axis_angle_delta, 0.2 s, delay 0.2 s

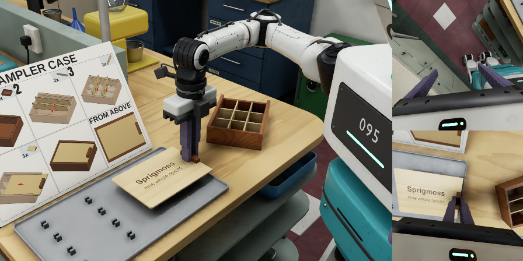R 338 -364 52, 0 0 -100, -84 -54 0, 13. L 248 278 331, 0 0 -100, 0 -100 0, 128. Base. Camera 526 456 638, -20 -83 -53, -97 23 1

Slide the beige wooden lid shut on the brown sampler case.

right position: -3.6 -4.7 3.1; rotation: -0.01 -0.03 1.00 2.9; gripper: 0.0
left position: 0.0 0.0 0.0
base: 0.0 0.0 0.0
